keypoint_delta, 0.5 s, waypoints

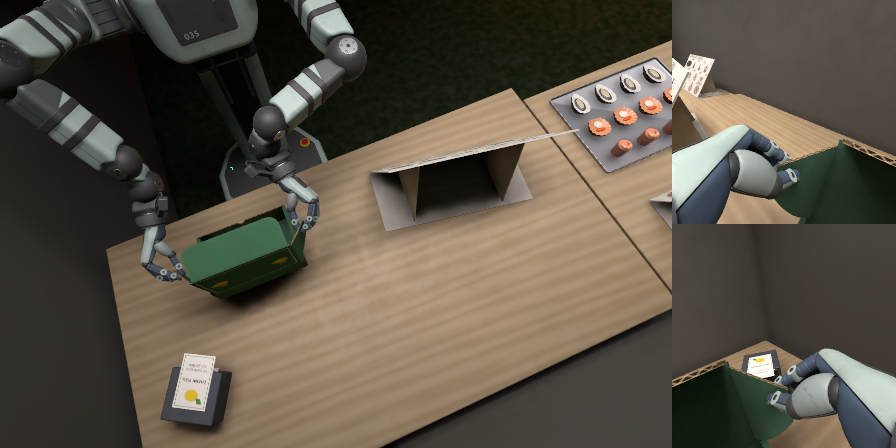R -394 762 185, 64 57 -51, -62 0 -78, 0, tips 13 35 105, 19 44 106, 3 46 105, -10 47 101. L -127 761 287, -13 57 -81, -99 0 16, 0, tips 12 -35 103, 16 -45 105, 3 -46 105, -11 -48 101. Base. Camera 1732, -6 93 36, 100 6 0

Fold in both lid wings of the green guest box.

R503501504500500499500500499t504524489i497482492m501493497r500498499 L495500501502502500502503500t504480491i501512494m502508496r500502499 B500500500
